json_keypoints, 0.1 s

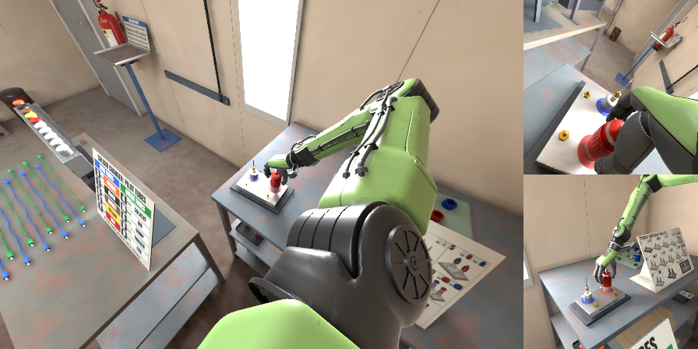R 372 -509 938, 0 0 -100, 100 -2 0, 55, tips 15 11 124, 24 82 126, 6 82 125, -10 40 66. Base. Head -52 50. Camera 97 -61 1586, 39 -51 -77, -79 -61 0
{"arm": {"points": [372.7, -509.1, 1058.3, 334.7, -507.8, 938.4, 410.0, -509.3, 938.2], "thumb": [14.9, 11.5, 124.1], "index": [23.6, 81.6, 125.6], "middle": [6.4, 81.9, 125.4], "ring": [-10.2, 40.1, 65.5]}, "base": [0.0, 0.0, 0.000], "head": [-0.909, 0.873]}

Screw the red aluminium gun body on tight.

{"arm": {"points": [372.8, -509.4, 1061.1, 334.9, -512.7, 941.2, 409.8, -505.0, 941.0], "thumb": [15.0, 11.6, 124.1], "index": [23.6, 81.8, 125.6], "middle": [6.4, 82.8, 125.6], "ring": [-10.2, 40.1, 65.6]}, "base": [-0.1, 0.0, 0.000]}
